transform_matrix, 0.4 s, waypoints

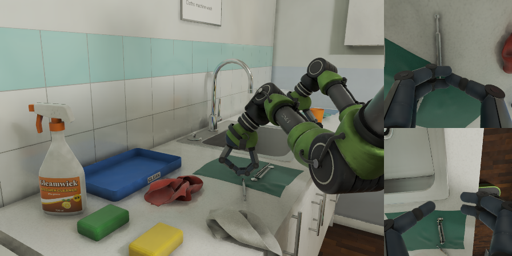R 456 -516 102, -1 0 -100, -100 -2 1, 39, tips 0 -29 130, 12 27 131, -12 27 131. L 523 -176 39, 3 2 -100, 94 35 4, 0, tips 0 4 128, 12 -3 129, -12 -3 129. Base. Camera 184 599 381, 53 -81 -24, -84 -55 1
right matrix: 0.018 -1.000 -0.006 0.456 -1.000 -0.018 -0.001 -0.516 0.000 0.006 -1.000 0.102; gripper: 0.039; thumb: 0.000 -0.029 0.130; index: 0.012 0.027 0.131; middle: -0.012 0.027 0.131
left matrix: -0.352 0.935 0.033 0.523 0.936 0.352 0.020 -0.176 0.007 0.037 -0.999 0.039; gripper: 0.000; thumb: 0.000 0.004 0.128; index: 0.012 -0.003 0.129; middle: -0.012 -0.003 0.129
base: 0.000 0.000 0.000

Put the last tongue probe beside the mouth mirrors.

right matrix: 0.018 -1.000 -0.006 0.456 -1.000 -0.018 -0.001 -0.516 0.001 0.006 -1.000 0.102
left matrix: -0.417 0.908 0.036 0.507 0.909 0.417 0.011 -0.166 -0.005 0.038 -0.999 0.029; gripper: 0.004; thumb: 0.000 0.013 0.130; index: 0.012 -0.011 0.130; middle: -0.012 -0.011 0.130
